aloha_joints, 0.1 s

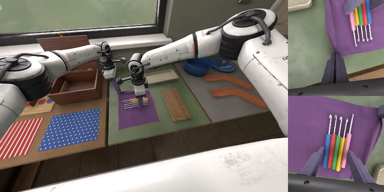R joints 100 12 -119 85 -77 65 -24, 476 -45 18, 0 0 -100, 100 2 0, 64. L joints 88 3 -112 35 -61 84 -62, 567 76 24, -21 -10 -97, -98 3 21, 2. Torso joints 303. Base. Head -10 52. Camera 144 -13 495, 61 -11 -79, -17 -98 0
[1.544, 0.045, -1.956, 0.619, -1.070, 1.458, -1.078, 0.01, 1.742, 0.212, -2.073, 1.486, -1.346, 1.132, -0.413, 0.50, 0.303, 0.000, 0.000, 0.000, -0.176, 0.908]

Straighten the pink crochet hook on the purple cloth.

[1.544, 0.044, -1.956, 0.618, -1.069, 1.459, -1.079, 0.00, 1.738, 0.209, -2.071, 1.472, -1.344, 1.136, -0.423, 0.48, 0.303, 0.000, 0.000, 0.000, -0.177, 0.907]
